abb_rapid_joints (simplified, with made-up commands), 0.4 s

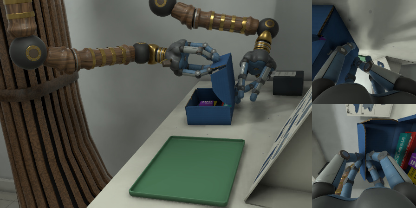R joints -58 -7 3 92 -83 -57 -45, 589 77 991, 99 -2 -14, -8 71 -70, 9, tips 0 -15 177, 15 1 176, 2 13 177, -14 -4 175. L joints -5 33 17 45 29 -96 -143, 701 96 863, -18 -66 -73, 62 51 -60, 0, tips 0 -28 161, 45 -7 189, -1 -36 190, -24 -3 188. Torso joints 578. Base. Camera 836 -1154 1254, -35 89 -30, 94 34 -9
T_ROB_R: MoveAbsJ [-58.1,-6.9,2.6,92.4,-83.1,-56.6,-44.5], v10, fine, tool0;
T_ROB_R: g_MoveTo 9.1;
T_ROB_R: Set_thumb [0.0,-15.3,176.5];
T_ROB_R: Set_index [14.9,1.3,176.2];
T_ROB_R: Set_middle [1.8,13.4,176.5];
T_ROB_R: Set_ring [-13.8,-4.0,175.3];
T_ROB_L: MoveAbsJ [-4.5,33.1,17.5,45.5,29.1,-96.0,-143.3], v10, fine, tool0;
T_ROB_L: g_MoveTo 0.0;
T_ROB_L: Set_thumb [0.0,-27.7,160.6];
T_ROB_L: Set_index [44.6,-6.8,189.4];
T_ROB_L: Set_middle [-1.2,-35.6,190.2];
T_ROB_L: Set_ring [-24.2,-3.2,188.2];
Set_torso [578.1];
Set_base [0.0,0.0,0.0];

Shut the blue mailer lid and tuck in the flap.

T_ROB_R: MoveAbsJ [-54.4,-4.7,3.1,109.2,-46.5,-68.6,-78.8], v200, fine, tool0;
T_ROB_R: g_MoveTo 30.4;
T_ROB_R: Set_thumb [0.0,-26.5,178.2];
T_ROB_R: Set_index [24.6,-0.4,177.5];
T_ROB_R: Set_middle [0.2,23.7,177.6];
T_ROB_R: Set_ring [-24.4,-0.4,177.3];
T_ROB_L: MoveAbsJ [-4.6,32.9,17.5,45.8,29.2,-96.0,-143.1], v10, fine, tool0;
T_ROB_L: Set_thumb [0.0,-29.8,158.7];
T_ROB_L: Set_index [45.0,-6.8,191.2];
T_ROB_L: Set_middle [-1.1,-31.9,189.7];
T_ROB_L: Set_ring [-32.0,-3.3,189.2];
Set_base [0.0,-0.1,0.0];
